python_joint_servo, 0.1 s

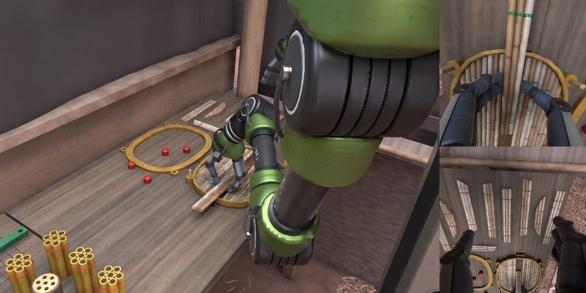R joints 63 22 107 36 -104 134, 362 -639 162, 0 0 -100, -100 0 0, 126, tips 0 -75 146, 12 74 147, -12 74 147. L joints -62 16 91 -36 -88 -129, 375 -189 32, 1 9 -100, 100 -7 0, 27, tips 0 21 145, 12 -22 147, -12 -23 147. Torso joints 597. Base. Camera 52 601 675, 34 -78 -53, -90 -43 5
right.servo_j([1.105, 0.378, 1.860, 0.634, -1.818, 2.334])
right.gripper.move(0.126)
right.move_thumb(0.000, -0.075, 0.146)
right.move_index(0.012, 0.074, 0.147)
right.move_middle(-0.012, 0.074, 0.147)
left.servo_j([-1.090, 0.279, 1.596, -0.626, -1.533, -2.243])
left.gripper.move(0.027)
left.move_thumb(0.000, 0.021, 0.145)
left.move_index(0.012, -0.022, 0.147)
left.move_middle(-0.012, -0.023, 0.147)
torso.move(0.597)
base.move(0.000, 0.000, 0.000)

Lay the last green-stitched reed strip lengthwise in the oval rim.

left.servo_j([-1.110, 0.330, 1.525, -0.619, -1.516, -2.213])
left.gripper.move(0.012)
left.move_thumb(0.000, 0.018, 0.145)
left.move_index(0.012, -0.020, 0.146)
left.move_middle(-0.012, -0.022, 0.146)
